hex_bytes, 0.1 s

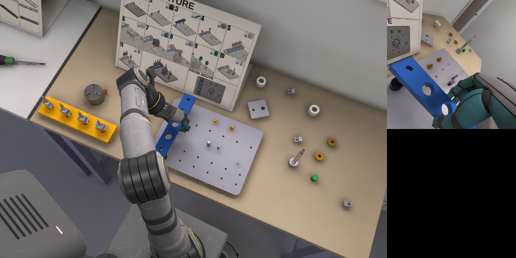R -45 1044 439, 0 100 0, 92 0 -40, 32, tips 15 16 106, 18 61 105, 4 60 105. Base. Camera 1126, 1 93 38, 100 -1 0

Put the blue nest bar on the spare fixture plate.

80080080082580F800C89800800800800800800800800800800800800
